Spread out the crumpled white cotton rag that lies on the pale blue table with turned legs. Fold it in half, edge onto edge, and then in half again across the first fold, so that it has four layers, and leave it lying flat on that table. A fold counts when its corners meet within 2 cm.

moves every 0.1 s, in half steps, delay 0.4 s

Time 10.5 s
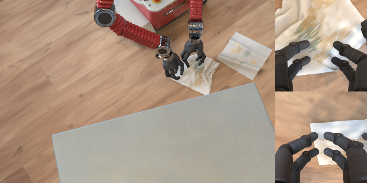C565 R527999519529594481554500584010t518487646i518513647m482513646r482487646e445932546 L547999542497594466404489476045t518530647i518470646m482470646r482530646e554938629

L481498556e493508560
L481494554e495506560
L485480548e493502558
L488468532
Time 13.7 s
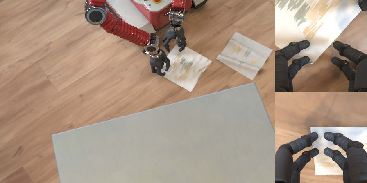C565 R508999528520597487553500585010t518487646i518513646m482513646r482487646e435930548 L525999562494597477401492492045t518530647i518470646m482468647r482530646e544940644

R514490494500464506500t500493500i500508500m500510500r500490500 L518492492504518498500
R512492494500464506500 L518492490506518498500
R512494494498464506500 L518494492506516496500
R514494492498464506500 L518494492504516496500
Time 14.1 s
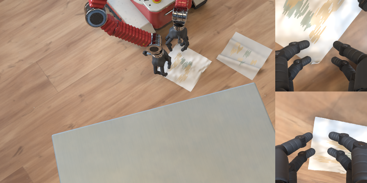C565 R512999526519598491528503596038t518472646i518527646m482526646r482474646e436926542 L529999560494598481400495505045t518530647i518470646m482471646r482530646e548941644

R514494494500464506500 L520494492504518496500
R514494494498464506500 L520494490506518496500e526498478
R516494494498466506500 L518494490506516498500e524498476
R516492492498466508500 L520494490504518498500e520496478
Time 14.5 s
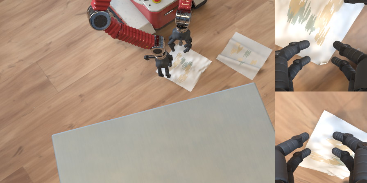C565 R515999525516599495501504600044t518470646i518530646m482531646r482469646e441924536 L533999558494599485402497517045t518530647i518470646m482470647r482530646e552940640

R514492492498464508500 L518494492504518496500
R514494494500464506500 L520494492506516496500
R514494494500466506500 L518494492506516498500
R516492492498464506500 L520494490504518496500
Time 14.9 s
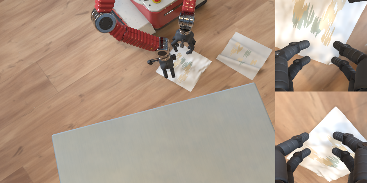C565 R518999523511599498474505596045t518470646i518530646m482531646r482469646e446923532 L538999555495599490405498531045t518530647i518470646m482470647r482530646e556940635

R514494492498464506500 L518494492504518496500
R516494494498464506500 L520494490504518496500
R516494494498466506500 L520494492506516498500
R514494494500466506500 L518494490506516498500
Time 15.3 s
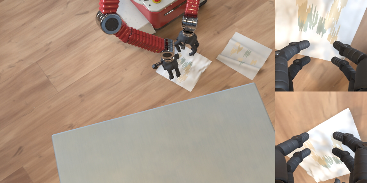C565 R521999521507600500448504585045t518470646i518530646m482531646r482469646e452921528 L542999554497600494410500543045t518530647i518470646m482470647r482530646e559939631

R514492494500464506500 L518494490504518496500
R514492494498466506500 L518494492504516496500
R508494496498480504500 L512494496504510498500
hold
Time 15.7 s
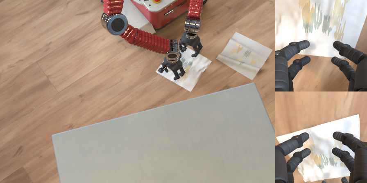C565 R523999520503600501430502571045t518470646i518530646m482531646r482469646e459920526 L546999552498600498415499552045t518530647i518470646m482470647r482530646e562937626

R500498500
R500498500500500500500
hold
R500500500 L500502500
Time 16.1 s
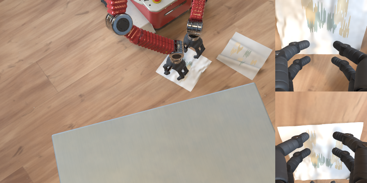C565 R525999519500600500419500559045t518470646i518530646m482531646r482469646e462919525 L548999551500600500419500559045t518530647i518470646m482470647r482530646e563936623

R502522500 L500522500
R502542500 L502542498
R502542500 L502542498
R504528498 L500528498
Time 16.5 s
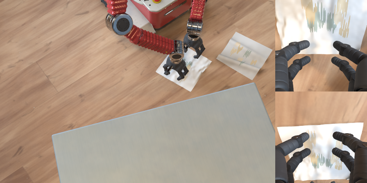C565 R525999519500600500419500559045t518470646i518530646m482531646r482469646e463919525 L548999551500600500419500559045t518530647i518470646m482470647r482530646e563936623

R502516500 L500514500
hold
hold
hold
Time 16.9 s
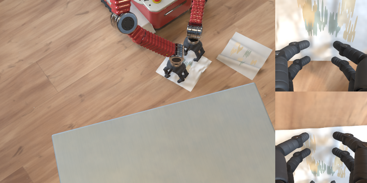C565 R526999519500600500419500559045t518470646i518530646m482531646r482469646e468923530 L548999550500600501419500559045t518530647i518470646m482470647r482530646e560933616

Rt500501500i500499500m500499500r500501500 Lt500498500i500501500m500502500r500499500
Rt500504500i500496500m500496500r500504500 Lt500495500i500504500m500505500r500496500
hold
R498498500500498500500t500504500i500496500m500495500r500504500 Lt500495500i500504500m500505500r500496500
Rt500504500i500496500m500496500r500504500 L500498500t500495500i500504500m500505500r500496500
Rt500504500i500496500m500496500r500504500 Lt500495500i500504500m500505500r500496500
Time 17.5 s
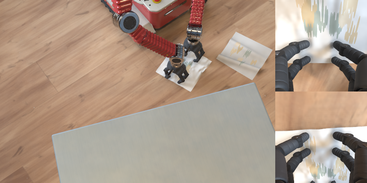C565 R526999519500600500419500559043t518471646i518530646m482530646r482470646e469923530 L548999550500600500419500559042t518528647i518471646m482471647r482529646e560933615

Rt500504500i500496500m500496500r500504500 Lt500495500i500504500m500505500r500496500
Rt500504500i500496500m500496500r500504500 Lt500495500i500504500m500505500r500496500
Rt500504500i500496500m500496500r500504500 Lt500495500i500504500m500505500r500496500
Rt500504500i500496500m500496500r500504500 Lt500495500i500504500m500505500r500496500
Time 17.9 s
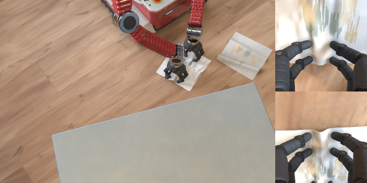C565 R526999519500600500419500558033t518476646i518526646m482525646r482475646e469923530 L548999550500600500419500559030t518522646i518476646m482476647r482524646e560933615

Rt500504500i500496500m500496500r500504500 Lt500495500i500504500m500505500r500496500
Rt500504500i500496500m500496500r500504500 Lt500495500i500504500m500505500r500496500
Rt500504500i500496500m500496500r500504500 Lt500495500i500504500m500505500r500496500
Rt500504500i500496500m500496500r500504500 Lt500495500i500504500m500505500r500496500
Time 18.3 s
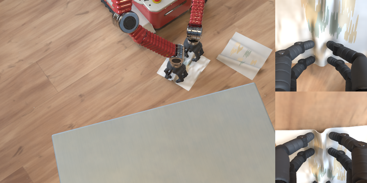C565 R526999519500600500419500558025t518481646i518522646m482520646r482479646e469923530 L548999550500600500419500559020t518516646i518480646m482481647r482520646e560933615

Rt500504500i500496500m500496500r500504500 Lt500495500i500504500m500505500r500496500
Rt500504500i500496500m500495500r500504500 Lt500495500i500504500m500505500r500496500
Rt500504500i500496500m500495500r500504500 Lt500495500i500504500m500505500r500496500
Rt500504500i500496500m500495500r500504500 Lt500495500i500504500m500505500r500496500
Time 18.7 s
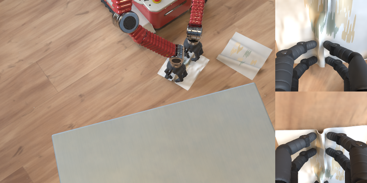C565 R526999519500600500419500558016t518485646i518517646m482516646r482483646e469923530 L548999550500600500419500559009t518509647i518485646m482486647r482515646e560933615

Rt500504500i500496500m500495500r500504500 Lt500495500i500504500m500506500r500496500
Rt500504500i500496500m500495500r500504500 Li500505500m500506500r500496500
Rt500504500i500496500m500495500r500504500 Lt500498499i500506499m500506499r500495500
Rt500504500i500496500m500495500r500505500 Li500507499m500507499r500494500
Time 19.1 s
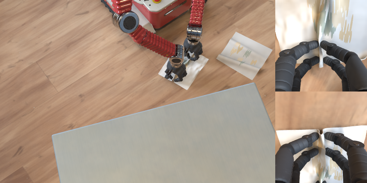C565 R526999519500600500419500558007t518490646i518513646m482511647r482488646e469923530 L548999550500600500419500559000t518504647i518488647m482491647r482511646e560933615

Rt500505500i500495500m500495500r500505500 Li500502499m500503499r500493499
Rt500506500i500494500m500494500r500506500 Lt500495498i500505498m500505498r500495498
Rt500502499i500493499m500497499r500507499 Lt500491496i500510496m500511495r500489495
Ri500498499r500508499 Lt500488494i500515493m500516492r500485492
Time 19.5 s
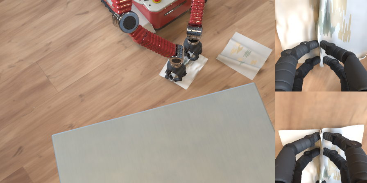C565 R526999519500600500419500558001t518493647i518510647m482507647r482491647e469923530 L548999550500600500419500559000t518505648i518489648m482494648r482511648e560933615

Rt500507497i500492496m500491496r500508496 Lt500488494i500516493
R500490502t500511496i500487495m500485494r500513494 L502490500r500484493
R500470502t500514494i500483492m500481491r500516491 L502470500
R506448496e478476468 L504448498
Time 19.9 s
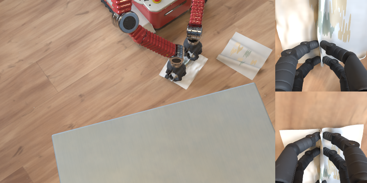C565 R526999519500600500419500558001t518493648i518510648m482508648r482492649e469923530 L548999550500600501419500559000t518504648i518489647m482494648r482510648e560932615

R510432494e477468462 L508432494r500484493
R514428490r500517492 L514428492e528508526
R518430486 L520430486
R522436484 L524436484
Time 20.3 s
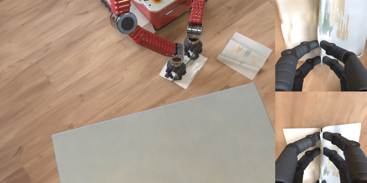C565 R527999519500600500419500558000t518494648i518510648m482507648r482492648e466921527 L549999550500600500419500559000t518504648i518489647m482494647r482510648e562935620

R522444486 L522444484
R514462490 L516460490
R508480496 L508480496
R502494500
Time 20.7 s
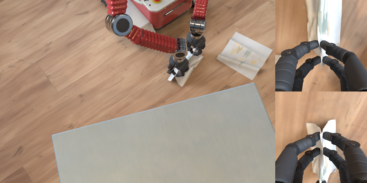C565 R530999516500600500419500558000t518494648i518510648m482507648r482492648e462914520 L552999548500600500419500559000t518504648i518489647m482494647r482510648e567936624

hold
hold
hold
hold
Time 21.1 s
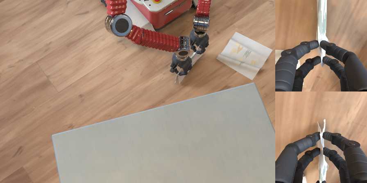C565 R532999515500600500419500558000t518494648i518510648m482507648r482492648e463912518 L555999546500600500419500559000t518504648i518489647m482494647r482510648e569936624

hold
hold
hold
R486516510 L486514508
